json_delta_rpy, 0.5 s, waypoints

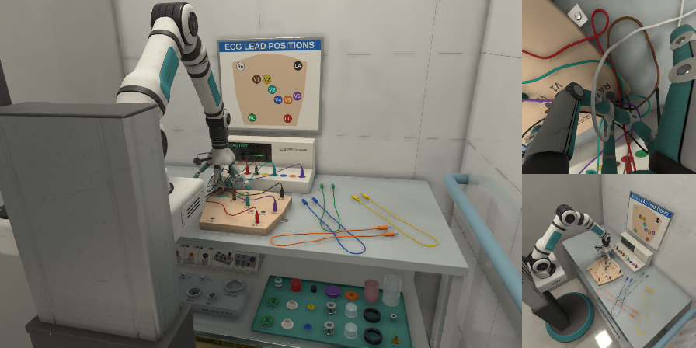R 603 8 59, 0 0 -100, 100 -1 0, 15, tips 0 -11 129, 109 -35 131, 8 11 130, -13 18 142, -110 -36 130. Base. Camera -583 -429 570, 91 22 -35, 23 -97 -3

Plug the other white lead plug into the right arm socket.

{"arm": {"position": {"x": -2.8, "y": 3.3, "z": -9.9}, "grip": 0.03, "thumb": {"thumb_x": 0.0, "thumb_y": 6.6, "thumb_z": -5.2}, "index": {"index_x": 2.2, "index_y": -0.7, "index_z": -2.1}, "middle": {"middle_x": -3.7, "middle_y": -8.9, "middle_z": -6.9}, "ring": {"ring_x": 0.3, "ring_y": -0.5, "ring_z": -0.8}, "little": {"little_x": -1.7, "little_y": -0.7, "little_z": -0.7}}, "base": {"forward": -0.1, "left": 0.0, "turn_left": 0.0}}
